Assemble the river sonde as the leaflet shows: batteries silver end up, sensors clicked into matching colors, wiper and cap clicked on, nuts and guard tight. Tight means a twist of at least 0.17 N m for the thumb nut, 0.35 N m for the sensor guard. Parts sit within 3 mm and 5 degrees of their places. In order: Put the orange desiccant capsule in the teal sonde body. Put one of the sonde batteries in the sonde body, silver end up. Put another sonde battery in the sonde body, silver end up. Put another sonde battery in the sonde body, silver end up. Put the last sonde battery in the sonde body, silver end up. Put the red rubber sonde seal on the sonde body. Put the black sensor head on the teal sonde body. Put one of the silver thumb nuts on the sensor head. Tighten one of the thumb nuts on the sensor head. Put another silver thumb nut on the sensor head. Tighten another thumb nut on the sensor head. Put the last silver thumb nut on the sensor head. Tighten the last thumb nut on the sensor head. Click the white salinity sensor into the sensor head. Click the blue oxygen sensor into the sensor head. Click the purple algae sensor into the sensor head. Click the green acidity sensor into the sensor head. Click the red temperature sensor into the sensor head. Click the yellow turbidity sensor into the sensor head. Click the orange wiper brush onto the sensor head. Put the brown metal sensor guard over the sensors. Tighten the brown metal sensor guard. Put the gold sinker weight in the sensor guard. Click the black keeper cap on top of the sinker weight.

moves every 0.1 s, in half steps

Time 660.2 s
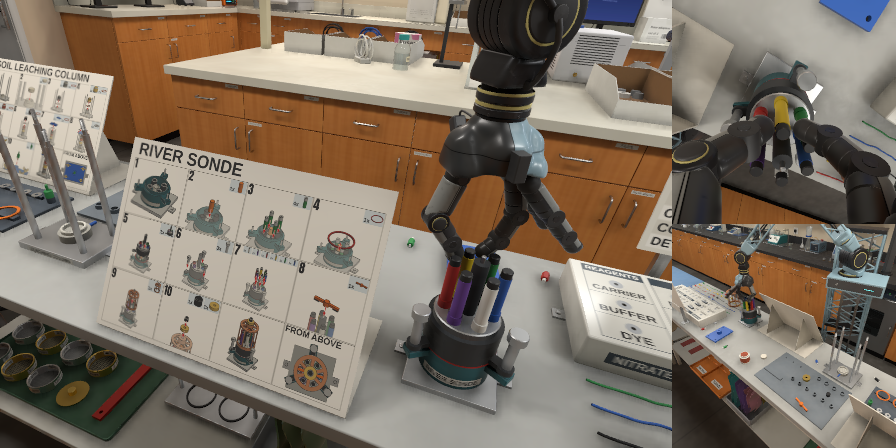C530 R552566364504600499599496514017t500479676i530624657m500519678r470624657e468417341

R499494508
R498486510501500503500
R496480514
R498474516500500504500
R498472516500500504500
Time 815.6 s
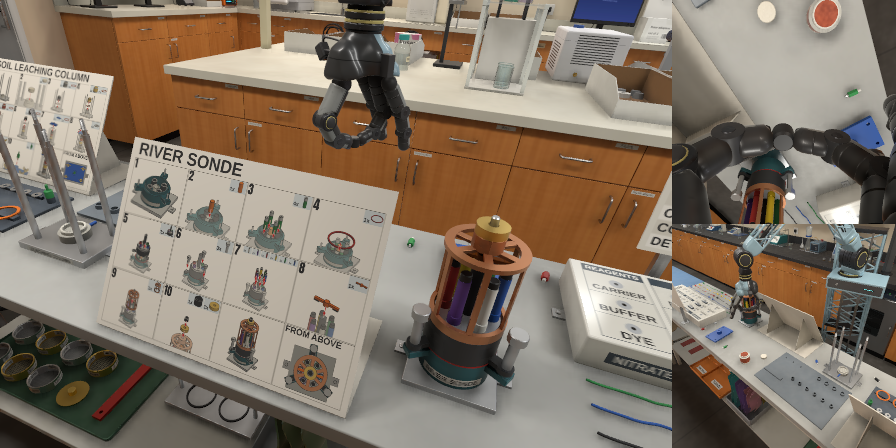C530 R515551415500600499576500565015t500479657i530598675m500517660r470595676e449412350

R556484454500482500500
R556486454500482500500
R557486450500480500500
R555486451500480500500
R555486451500482500500
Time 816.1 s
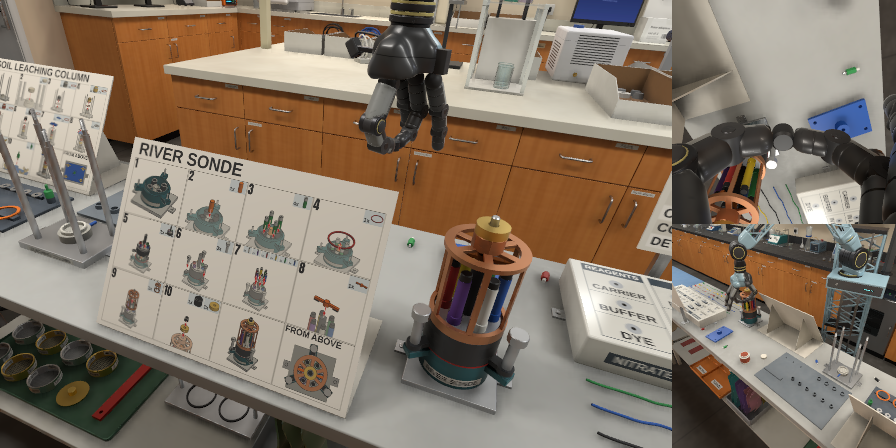C530 R530547403500600500563500577015t500479657i530598675m500517660r470595676e457411342

R555486451500482500500
R557486452500482500500
R557486452500482500500
R555486451500482500500
R553488451500482500500
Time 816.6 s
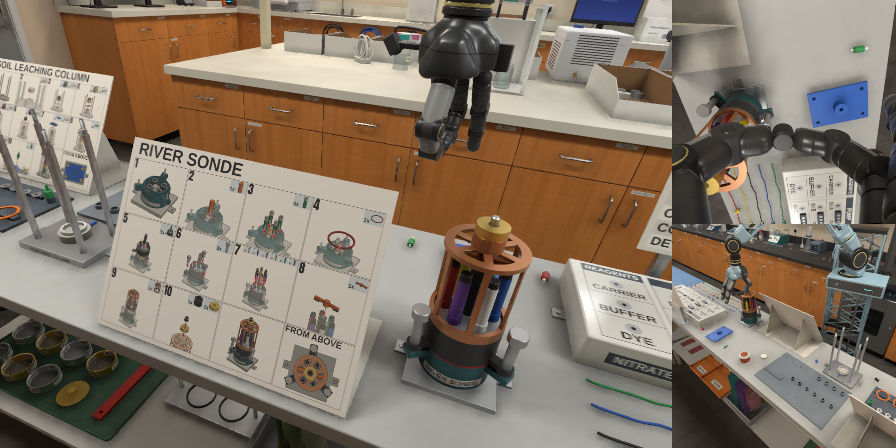C530 R545544390500600500549500587015t500479657i530598675m500517660r470595676e465411335

R548488446498484499500
R541488443498484499500
R531490441500488500500
R523492440500490500500
R512494440500494500500
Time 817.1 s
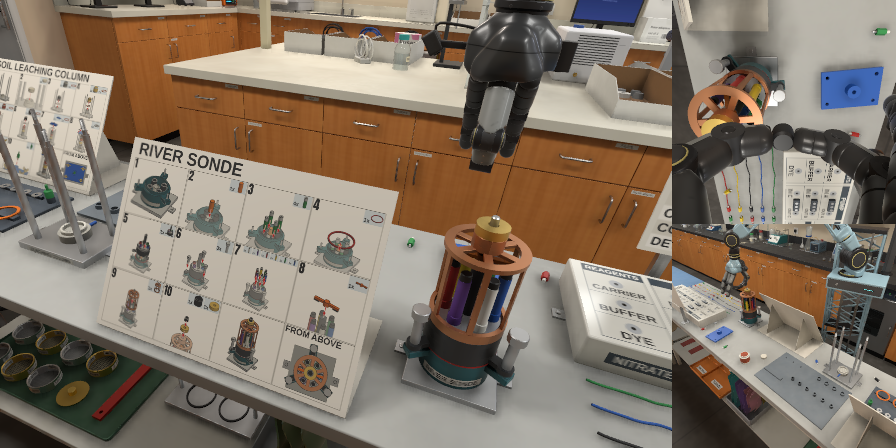C530 R555541375500600499538500593015t500479657i530598675m500517660r470595676e470410326

R503496441
R496498442
R493498443
R492502447
R492504451
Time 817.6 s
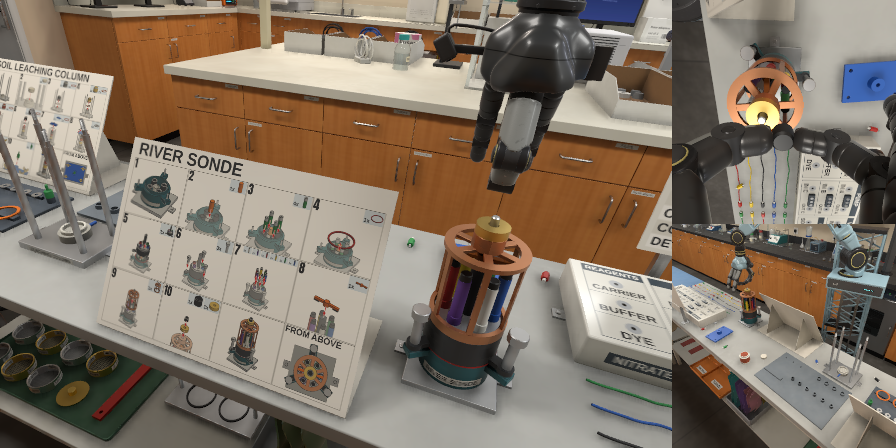C530 R554541360500600500537500593015t500479657i530598675m500517660r470595676e468405319

R495512465
R497520481
R499524493
R499522497500498500500
R501516498
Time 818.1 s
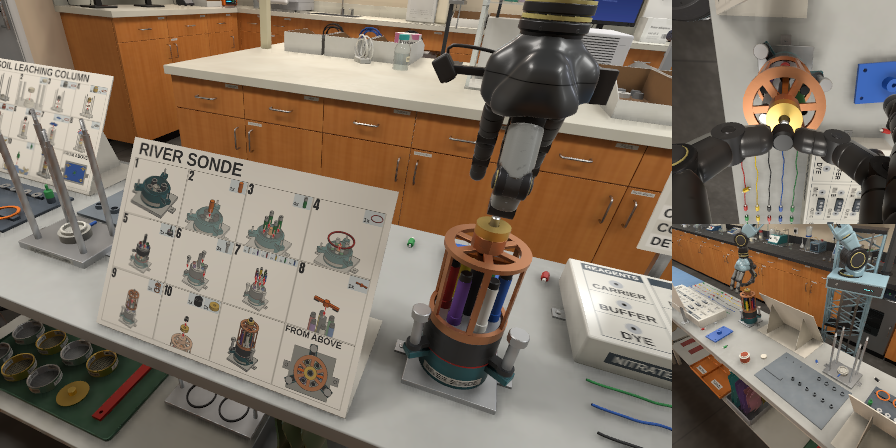C530 R553546355500600500536500593015t500479657i530598675m500517660r470595676e469405318

R500510500
hold
hold
R500500500
hold
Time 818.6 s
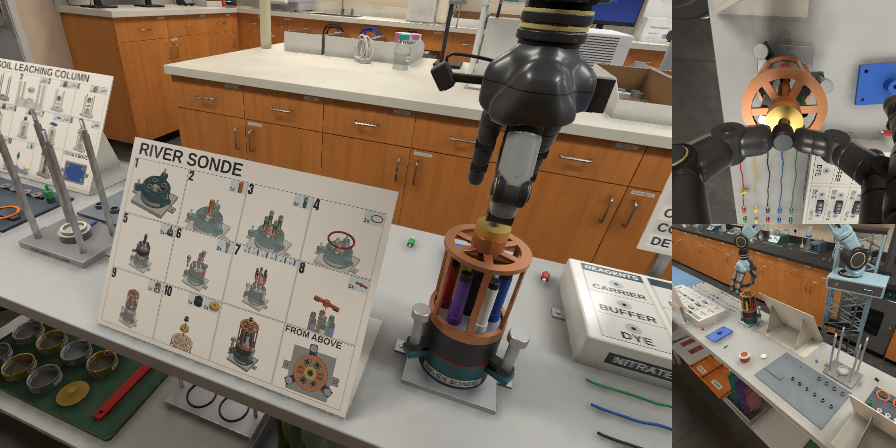C530 R553547355500600500536500593015t500479657i530598675m500517660r470595676e470406318

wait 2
R500500500
R502504501
R502508501
R502508501
R500506500
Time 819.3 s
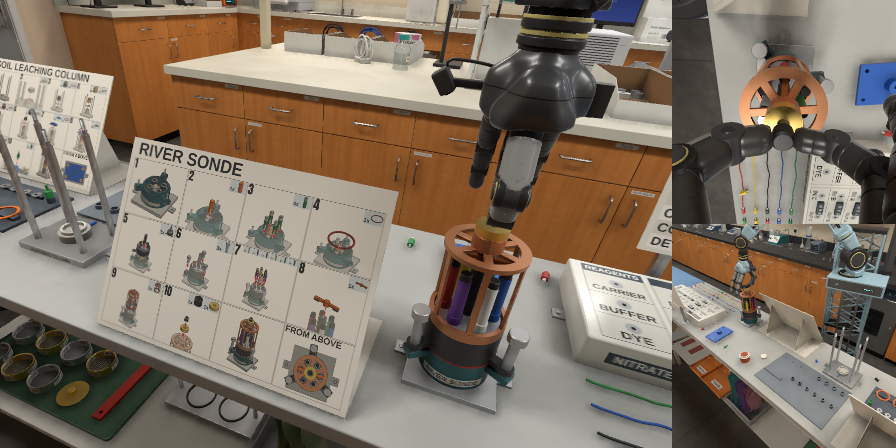C530 R554548355500600500536500593015t500479657i530598675m500517660r470595676e471407318

R500506500
R500506500
R500508500
R500508500
R498508499
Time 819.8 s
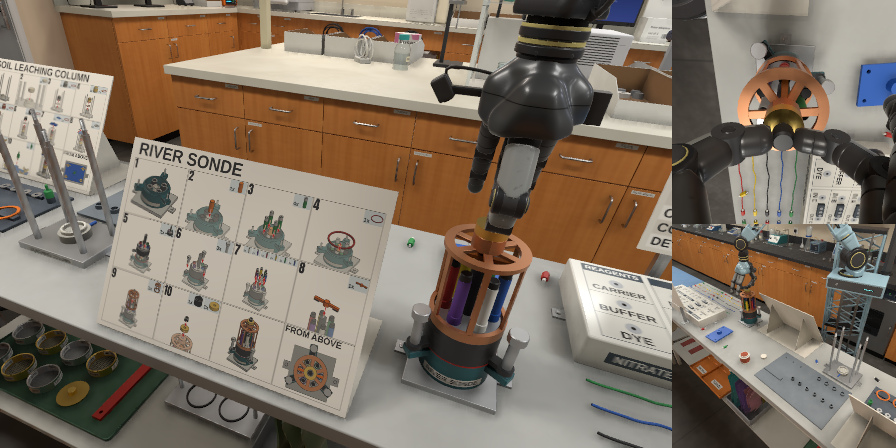C530 R554550355500600500536500593015t500479657i530598675m500517660r470595676e472407319

R500506500
R500506500
R500504500
hold
hold
